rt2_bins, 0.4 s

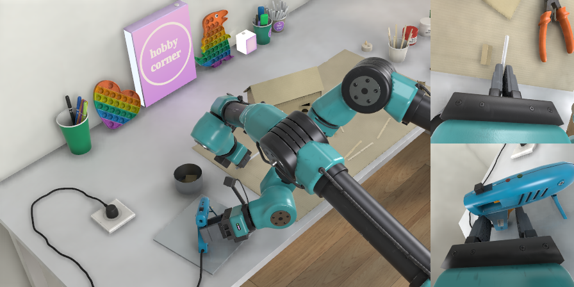R 683 223 51, 65 70 -28, 54 -69 -48, 48. L 780 -22 65, -4 -54 -84, -100 7 0, 5. Camera -161 956 1278, 56 -52 -65, -73 -68 -8

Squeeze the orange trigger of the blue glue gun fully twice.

0 128 128 127 126 128 128 87 128 132 138 130 128 130 254
